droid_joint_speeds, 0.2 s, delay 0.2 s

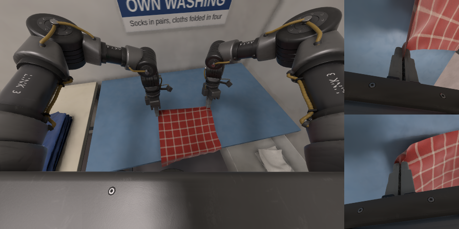R joints 101 15 -128 82 -66 29 52, 529 -209 881, -27 -5 -96, -94 -21 28, 2. L joints 98 10 -117 93 -62 23 -85, 468 83 883, -27 -6 -96, -94 -20 28, 2. Torso joints 733. Base. Head 0 57. Camera 121 0 1416, 54 0 -84, 0 -100 0

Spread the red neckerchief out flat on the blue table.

[-0.19, 0.00, 0.11, -0.26, 0.26, -0.44, -0.09, 0.97, -0.08, -0.09, -0.17, -0.30, 0.12, -0.38, -0.16, 1.00, -0.001, 0.000, 0.000, 0.00, 0.00, 0.00]
